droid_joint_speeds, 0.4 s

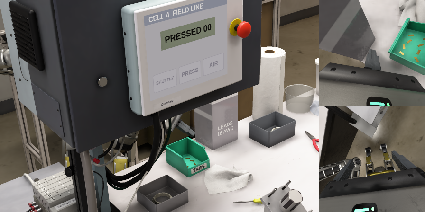R joints 117 13 -81 96 -62 101 -92, 341 11 216, 0 0 -100, 0 -100 0, 110. L joints 28 -9 32 132 -64 -101 -19, 292 488 64, -3 75 -66, 82 -35 -44, 0. Torso joints 392. Camera 2001 717 1033, -88 -18 -44, -17 98 -6

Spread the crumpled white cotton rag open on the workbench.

[0.00, 0.00, 0.00, 0.00, 0.00, 0.00, 0.00, 0.00, -0.09, 0.06, 0.13, -0.16, 0.10, 0.18, 0.16, 1.00, 0.001]
